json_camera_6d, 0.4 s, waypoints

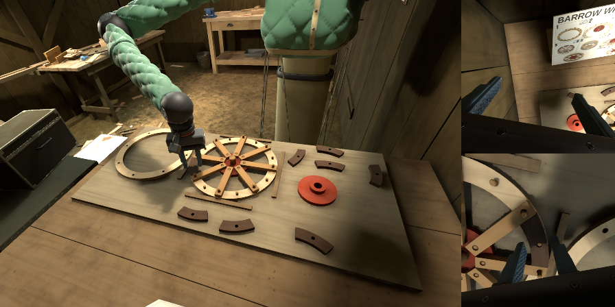R -128 33 727, 9 76 64, -99 14 -2, 38. L 280 33 78, 3 87 49, -78 -29 55, 110. Camera 531, -9 -76 -64
{"right": {"position": [-0.128, 0.033, 0.727], "rotation": [0.106, 0.636, -0.764, -0.990, 0.137, -0.023], "gripper": 0.038}, "left": {"position": [0.280, 0.033, 0.078], "rotation": [-0.622, 0.395, -0.676, -0.783, -0.285, 0.553], "gripper": 0.110}}

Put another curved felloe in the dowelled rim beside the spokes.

{"right": {"position": [-0.124, 0.043, 0.670], "rotation": [0.415, 0.559, -0.718, -0.905, 0.334, -0.263], "gripper": 0.042}, "left": {"position": [0.279, 0.034, 0.078], "rotation": [-0.622, 0.395, -0.677, -0.783, -0.285, 0.553], "gripper": 0.110}}
